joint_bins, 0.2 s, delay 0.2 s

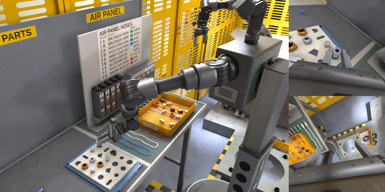R joints 129 36 -133 86 -75 32 132, 564 -386 366, 0 0 -100, 0 -100 0, 110. L joints 77 58 -130 96 -41 -71 1, 489 616 60, 49 71 -50, 82 -57 0, 27. Torso joints 855. Base. Camera -390 1188 936, 60 -62 -50, -71 -70 2

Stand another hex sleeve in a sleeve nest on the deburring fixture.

128 128 128 128 128 128 128 255 123 128 130 124 139 128 120 2 128 128 128 128
